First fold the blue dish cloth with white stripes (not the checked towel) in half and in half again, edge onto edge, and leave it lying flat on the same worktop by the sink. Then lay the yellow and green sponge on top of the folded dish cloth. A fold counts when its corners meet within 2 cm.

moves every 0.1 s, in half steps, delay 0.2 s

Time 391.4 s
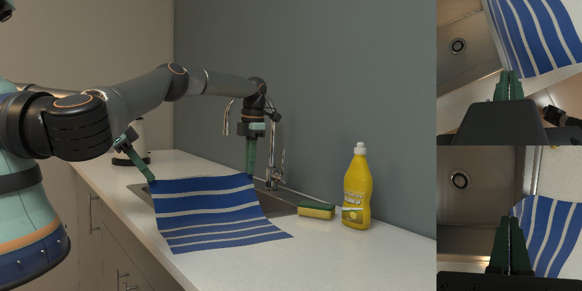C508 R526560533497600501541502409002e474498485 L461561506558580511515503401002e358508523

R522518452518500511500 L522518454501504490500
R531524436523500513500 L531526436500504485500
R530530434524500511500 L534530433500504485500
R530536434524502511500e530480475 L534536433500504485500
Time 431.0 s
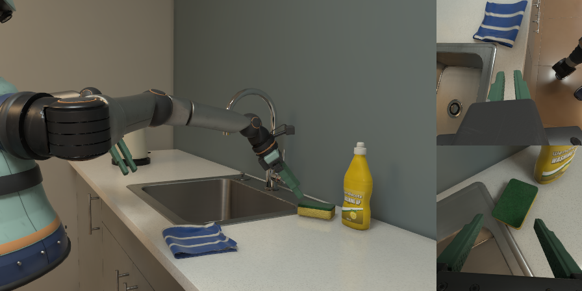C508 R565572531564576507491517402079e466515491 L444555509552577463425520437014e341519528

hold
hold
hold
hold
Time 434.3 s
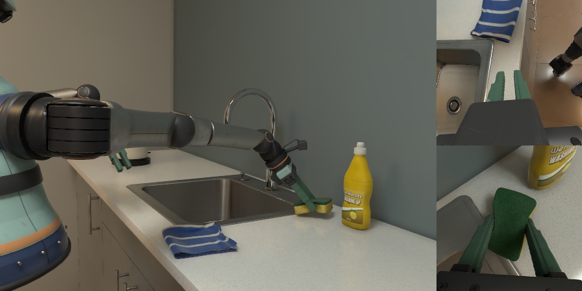C508 R570579529565576496474517405046e475523487 L442555510551578462424519437014e341519528

R441464458497548503500
R439476453499550504503
R437484450499550504500
R438488449497548503500
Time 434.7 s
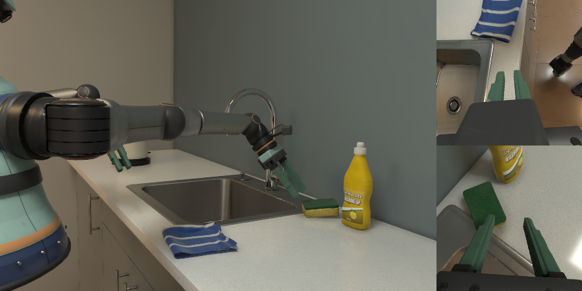C508 R558570521558577473442515420045e470520490 L442555510551578462424519438014e341519528

R436490448497548503500
R433494445497550503500
R431496444496550505500
R429496444496548505500
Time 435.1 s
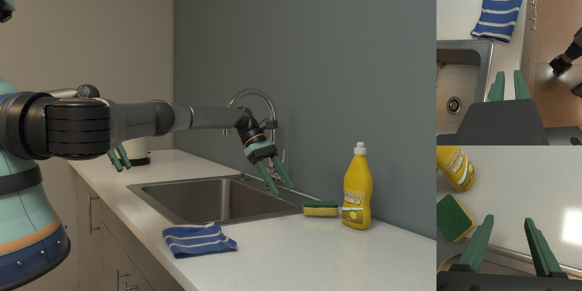C508 R544567510543578454417514446048e463519492 L442555510551578462424519437014e341519528

R427498443499548504500
R423500442499550504500
R420502439497550503500e463490506 Le501500498
R418506439496548505500
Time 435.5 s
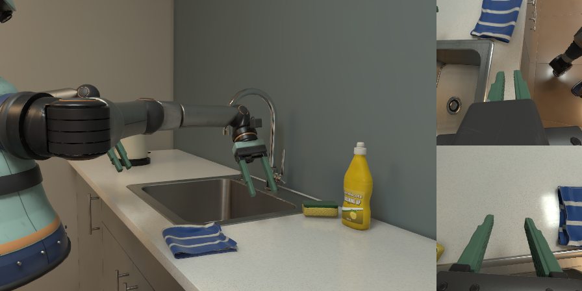C508 R528566498521578441403511480048e455518493 L442555510551578462424519437014e341519528

R412508437498548506500
R414514439499548504500
R415522440497546503500e462496501
R429534450497538503500e471488500
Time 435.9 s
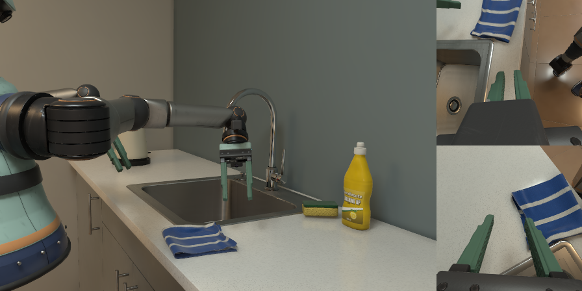C508 R510567484496578437402509516048e445517494 L442555510551578462424519437014e341519528

R445540461499530504500e482484499
R460544472499522502500e496484499
R474544482498514501500e502490499
R486538492499508502500e511490499
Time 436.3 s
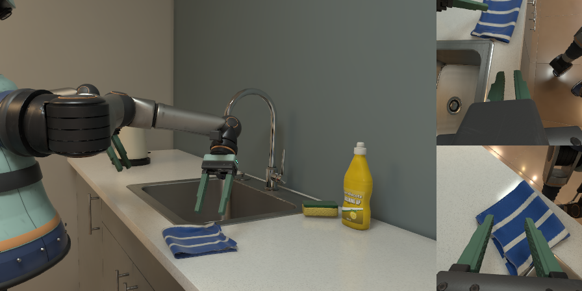C508 R496575474478577440410507542048e441514494 L442555510551578462424519438014e341519528

R495534496e513490500
R499522498e511490499
Re504494499
hold
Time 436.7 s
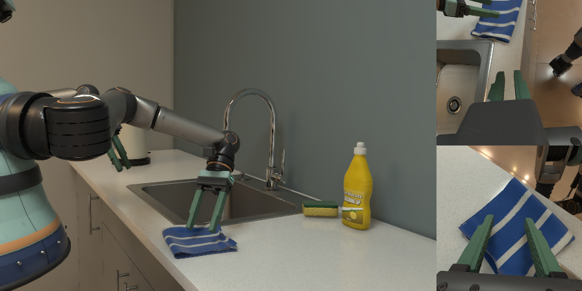C508 R493583472474576441412507547048e443511494 L442555510551578462424519437014e341519528

hold
R516476511498490499506
R533452522498476499513
R547444532498462499500
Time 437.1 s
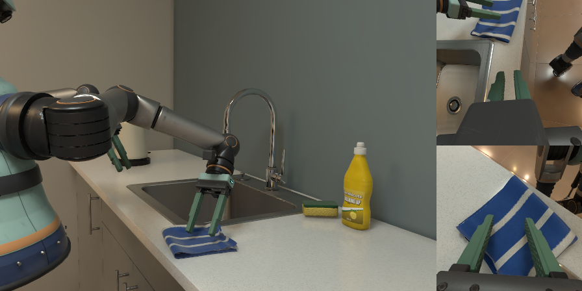C508 R493583472475576440411507546048e443511494 L442555510551578462424519437014e341519528

R555452539496452499506
R560464545496448499500
R559476546496446499503
R558484544496444499500
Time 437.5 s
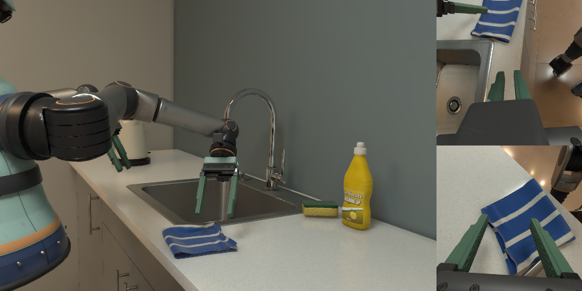C508 R504571480495575434402508517065e443509494 L442555510551578462424519437014e341519528

R556488543496444499503e494500500
R556492545496444499500e496498501
R557496548496444499503e494502500
R557500548498446499500e496504501
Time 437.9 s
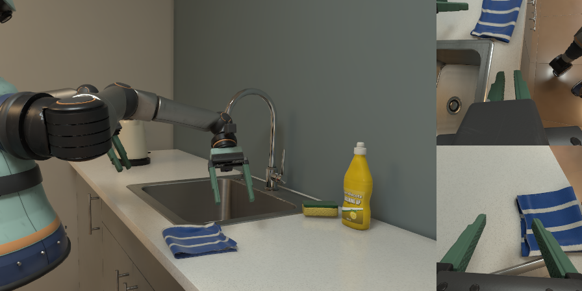C508 R517568490523573435404508475071e442509494 L442555510551578462424519437014e341519528

R561500549499444498500e498500501
R564502552497444497500e502502501
R566504553496444499504e510502501
R569506556496444499500e518500501
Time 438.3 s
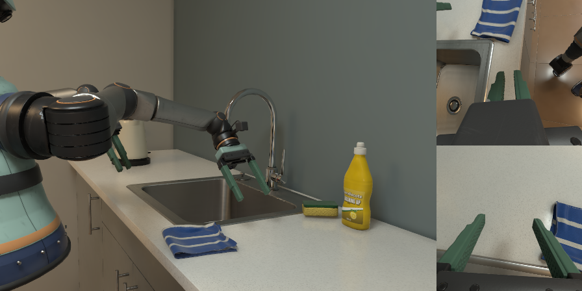C508 R530568501548571449422508437074e442510494 L442555510551578462424519437014e341519528

R573508557499444498500e521494498
R574510559498444499500
R578512560498446499500
R580514563498446499500
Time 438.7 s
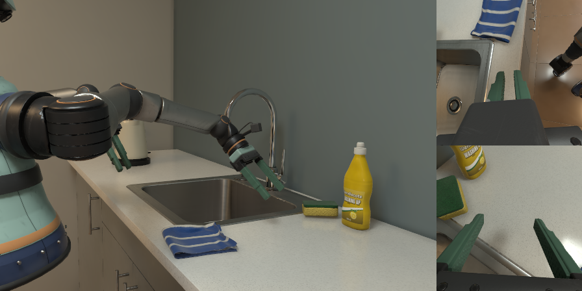C508 R545569513566569471455506411078e448510494 L442555510551578462424519437014e341519528

R578518560498448499500
R570516554499454498500
R556514543499464498500
R532508526500480500500
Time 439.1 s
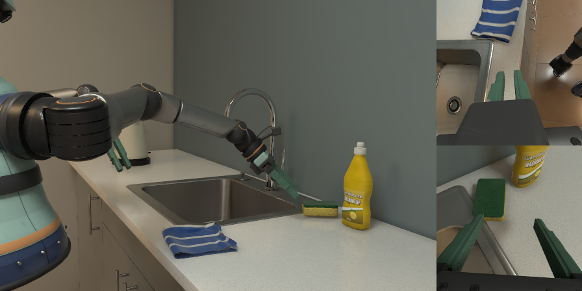C508 R562572526573568497493503400078e462511492 L442555510551578462424519437014e341519528

R512502508502492501500
hold
hold
R515514504
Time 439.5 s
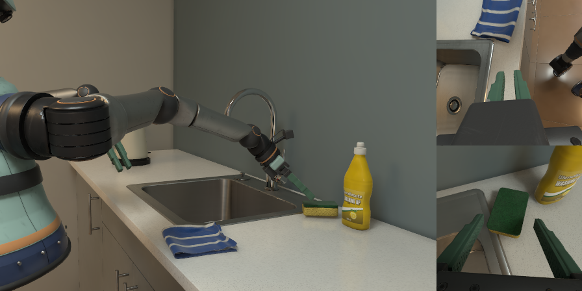C508 R568573531573568506506502400078e467511490 L442555510551578462424519437014e341519528

R531528507
R536538504500502500500
R530538505
R520536504
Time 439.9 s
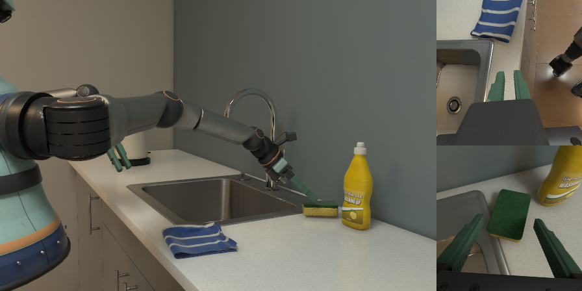C508 R572577532573568506506502400078e474518488 L442555510551578462424519437014e341519528

R516532503
R512528503
R508524500
hold
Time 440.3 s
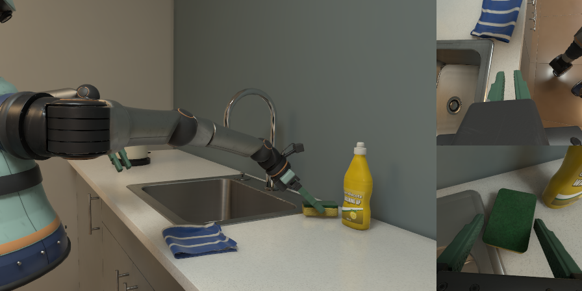C508 R577585533573568506505502400078e481527484 L442555510551578462424519437014e341519528

R500504500
R499500502
R499500502500500500462
hold
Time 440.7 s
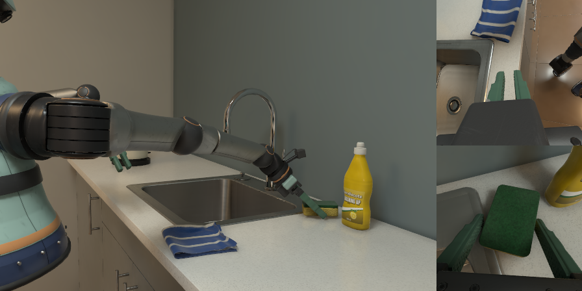C508 R577587533573568506506503400078e482529483 L442555510551578462424519437014e341519528

hold
hold
hold
hold
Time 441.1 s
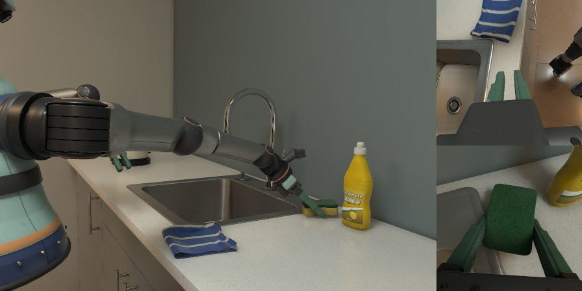C508 R577587533573568506506503400055e482529482 L442555510551578462424519437014e341519528

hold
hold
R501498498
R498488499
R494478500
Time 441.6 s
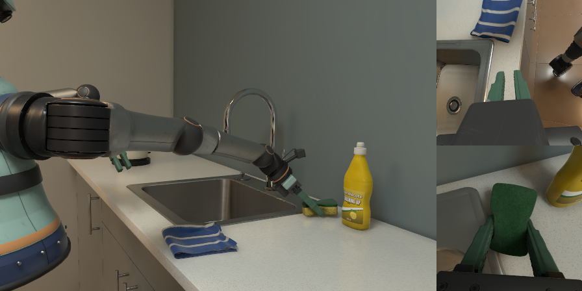C508 R577587533573568506506503400043e482528483 L442555510551578462424519437014e341519528

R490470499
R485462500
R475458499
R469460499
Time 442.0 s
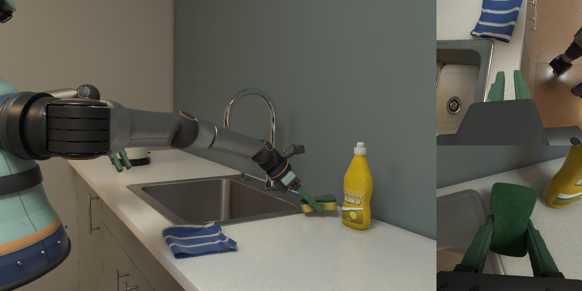C508 R576583533573568506506503400045e477522486 L442555510551578462424519437014e341519528

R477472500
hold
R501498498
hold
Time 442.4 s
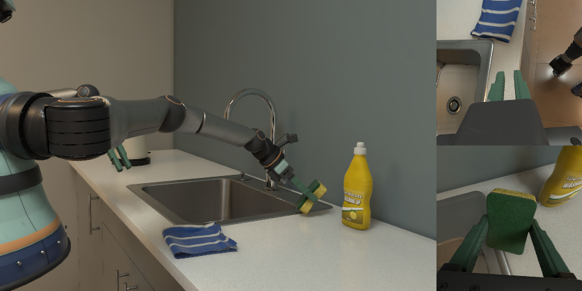C508 R571576532573568506506503400061e471516489 L442555510551577462424519437014e341519528

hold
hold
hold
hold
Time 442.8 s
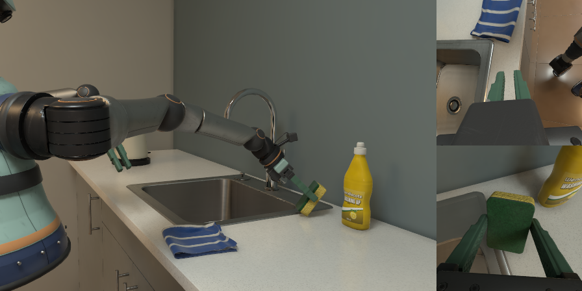C508 R571576532573568506506503400065e471516489 L442555510551578462424519437014e341519528

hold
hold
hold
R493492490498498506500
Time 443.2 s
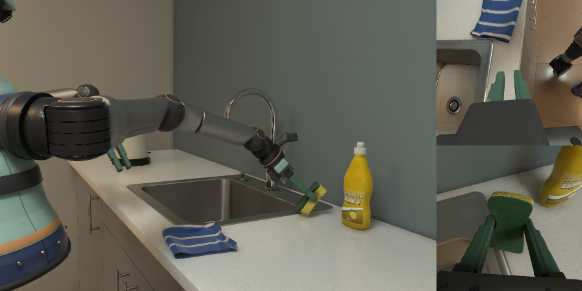C508 R571576532573568506506503400042e471516489 L442555510551578462424519437014e341519528

R483482478497496512500
R472476469497496516500e493426494
R464478458496494520500e493420490
R454480449493492525500
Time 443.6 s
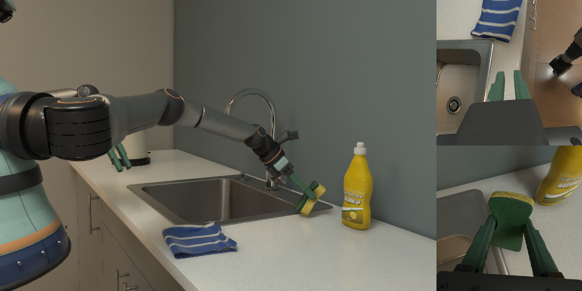C508 R569574529569572506507502400042e470506488 L442555510551578462424519437014e341519528

R444480442491492531500e494424479
R438488442492490535500e492434477
R439500445492490535500e494450479
R435504444490490535500e492460483
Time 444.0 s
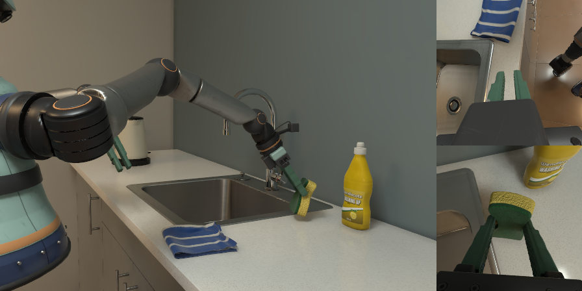C508 R558569518553585506513499401042e467490484 L442555510551577462424519438014e341519528

R429502442490490535500e487466486
R428500441492490533500e482474491
R426502441492490533500e485472487
R421504442493492531500
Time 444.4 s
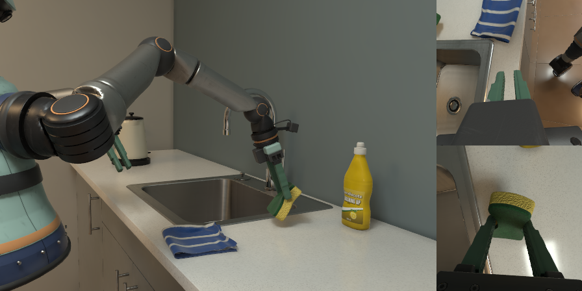C508 R543570506529596504522497402042e464482481 L442555510551577462424519438014e341519528

R421504444492492529500
R418504447492492527500e479482494
R417506449493492525500e474486497
R416506451493494523500
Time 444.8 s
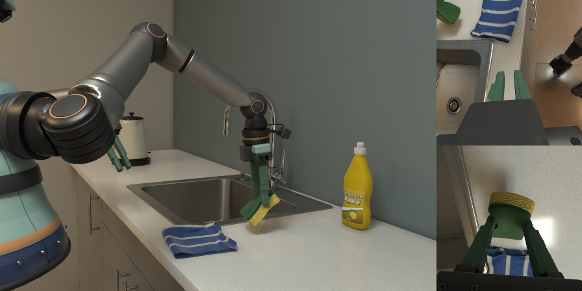C508 R526571493507600500529498404042e461475478 L442555510551578462424519438014e341519528

R418508451494494519500
R424508455496496515500
R431510459497498512500
R441510466
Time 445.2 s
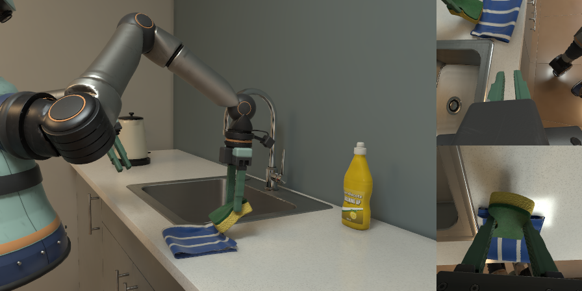C508 R508572482491600496534499406042e455471475 L442555510551578462424519437014e341519528

R453508474499500504500
R473504484
hold
hold
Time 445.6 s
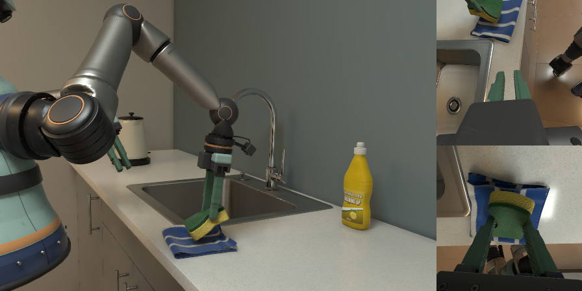C508 R496574475487599495535500406042e450468473 L442555510551577462424519437014e341519528

hold
R498504499496500513500
R499508498490498526500
R501512498489500532500e555538520
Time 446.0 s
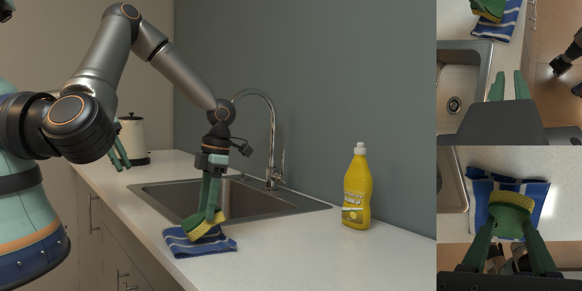C508 R495574475485599495535500406042e452469474 L442555510551577462424519437014e341519528

R501514498489500532500e548548527
R499516496490500528500e544554527
R499520496490500526500e538556526
R499522496492500521500e530550519
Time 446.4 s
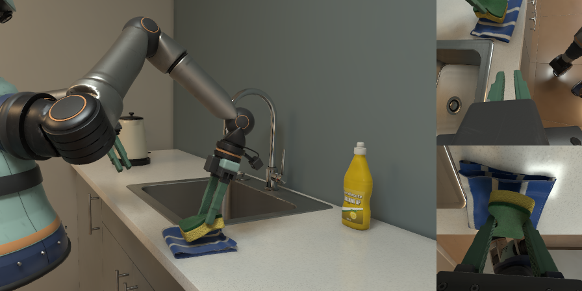C508 R496577475463592486535500406042e463479479 L442555510551578462424519437014e341519528

R499518498496500513500e519534512
R498510499e508518507
hold
R500500500500500500500
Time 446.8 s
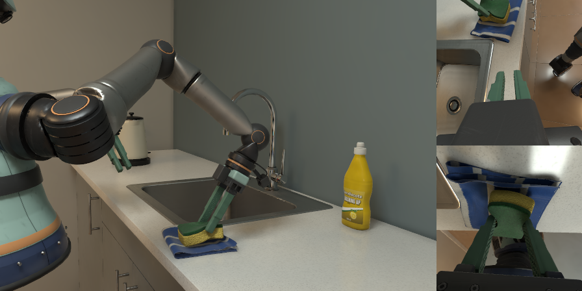C508 R495581474451585482535500406042e468487482 L442555510551578462424519437014e341519528

hold
R500500500500500500536
hold
hold
hold
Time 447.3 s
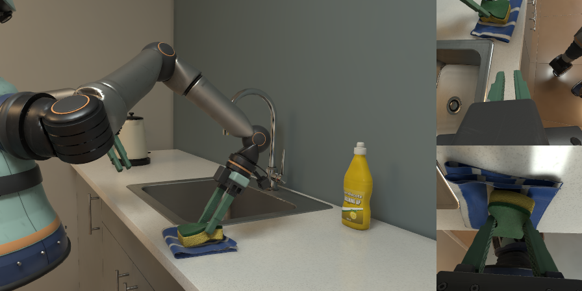C508 R495581474451585482535500406051e468487482 L442555510551578462424519437014e341519528

hold
hold
R502496501
R508480502502500494500
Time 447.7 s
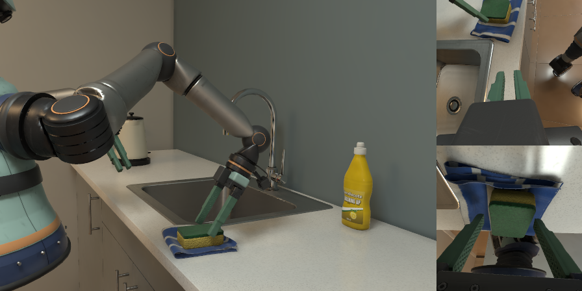C508 R495581474451585482535500406078e468487482 L442555510551578462424519437014e341519528

R513464504503500488500
R523450507505500483500
R535446510509500478500
R544448513510500474500
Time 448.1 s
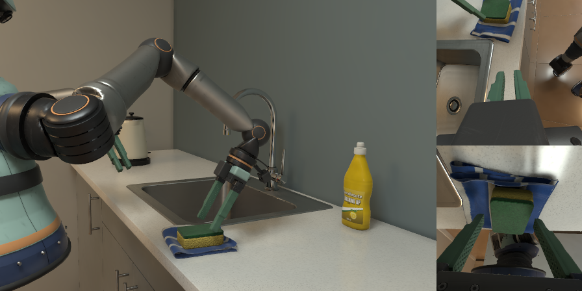C508 R497576475456588483535500406078e463482481 L442555510551578462424519437014e341519528

R552452513510500472500
R556460514511500470500
R552468513510500472500
R533480508508500481500
